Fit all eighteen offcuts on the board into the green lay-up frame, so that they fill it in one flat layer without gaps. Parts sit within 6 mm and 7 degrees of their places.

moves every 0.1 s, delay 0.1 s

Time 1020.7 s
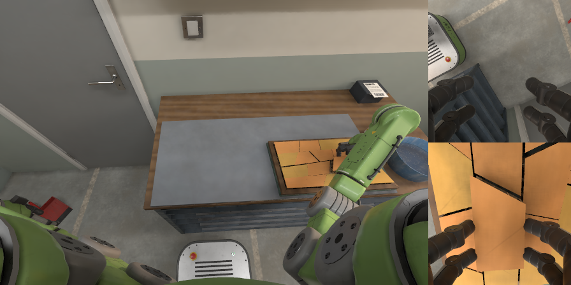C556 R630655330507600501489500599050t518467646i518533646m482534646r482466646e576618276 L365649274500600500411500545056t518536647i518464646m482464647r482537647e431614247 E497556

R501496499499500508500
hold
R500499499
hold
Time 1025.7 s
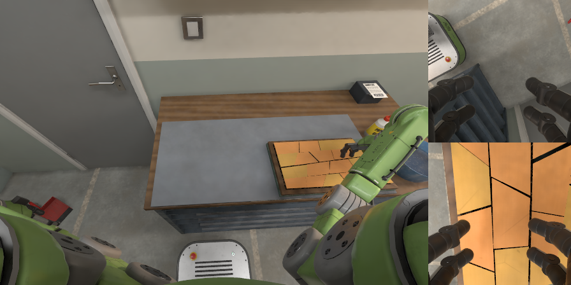C556 R630652320501600501492499600063t518460646i518539646m482539646r482461646e575615269 L365650274500600500411500545056t518536646i518464646m482464647r482537647e431615247 E497556

R496500442499505501500
R496500442499505500500
R496500444499505500500
R497501453499505501500
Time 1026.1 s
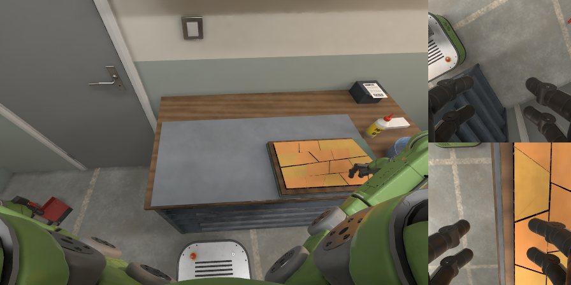C556 R629652298501600501499499600063t518460646i518539646m482539646r482460646e567617257 L365650275500600500411500545056t518536647i518464646m482464647r482537647e431615248 E497556

R498501465499504501500
R499501478
R500500489
R500500496
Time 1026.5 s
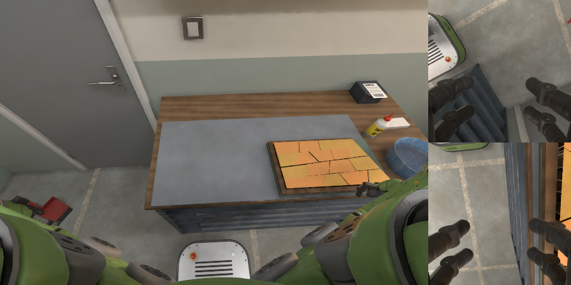C556 R628652285500600501504499600063t518460646i518539646m482539646r482460646e564617253 L365650275500600500411500545056t518536647i518464646m482464647r482537647e431615248 E497556

R500500498
hold
hold
hold
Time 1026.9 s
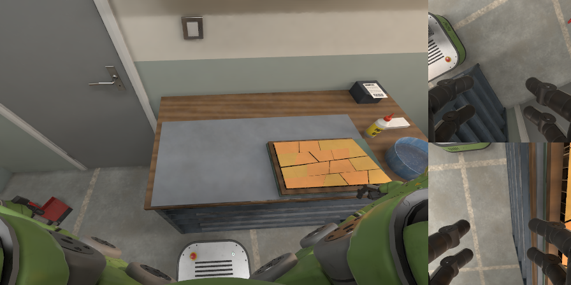C556 R628652284500600500504500600063t518460646i518539646m482539646r482460646e563617252 L365650275500600500411500545056t518536646i518464646m482464647r482537647e431615247 E497556

hold
hold
hold
hold
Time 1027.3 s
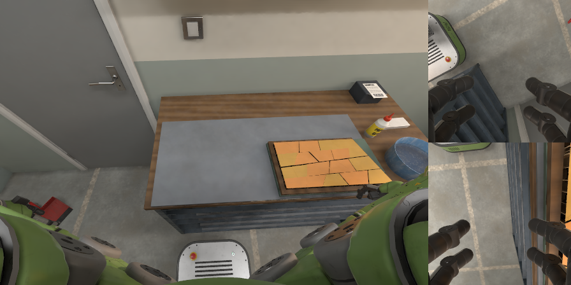C556 R628652284500600500504500600063t518460646i518539646m482539646r482460646e563616253 L365650275500600500411500545056t518536646i518464646m482464647r482537647e431615248 E497556

done
